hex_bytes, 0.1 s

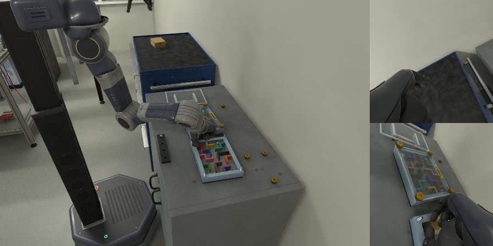R 54 605 682, 0 100 0, 51 0 86, 3, tips 18 34 106, 18 60 108, 6 43 74, -10 40 66, -21 39 59. L -233 260 1325, 0 100 0, -90 0 -45, 96, tips 15 12 123, 21 -106 124, 4 -106 125, -13 -107 122, -28 -104 102. Base. Camera 643, 0 60 80, 100 0 0

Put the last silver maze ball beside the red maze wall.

7FE8027E7800800800E0F8007DA800800826800800800800800800800800800800800800800800800800000800800800800800800800800800800800800800800800800800800
